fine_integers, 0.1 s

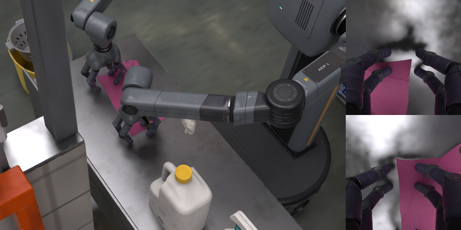R 660 -297 858, 0 0 -100, -99 12 0, 46, tips 22 -33 176, 22 32 176, -22 33 175, -22 -33 176. L 682 -60 858, 0 0 -100, 99 -11 0, 48, tips 22 33 176, 22 -34 176, -22 -34 176, -22 34 176. Camera 1271 787 2453, -37 -43 -82, -82 58 7
65951,-29725,85835,20866,-23461,-75,4574,2180,-3258,17553,2211,3236,17551,-2211,3254,17544,-2211,-3265,17598,68184,-5974,85803,-23422,-20893,26,4756,2215,3312,17611,2211,-3364,17596,-2211,-3374,17597,-2211,3354,17588

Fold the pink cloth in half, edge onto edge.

65929,-29701,85493,20878,-23461,-72,4614,2180,-3223,17554,2211,3277,17577,-2211,3293,17552,-2211,-3308,17528,68204,-5993,85470,-23413,-20887,28,4777,2215,3315,17651,2211,-3449,17625,-2211,-3446,17599,-2211,3425,17591
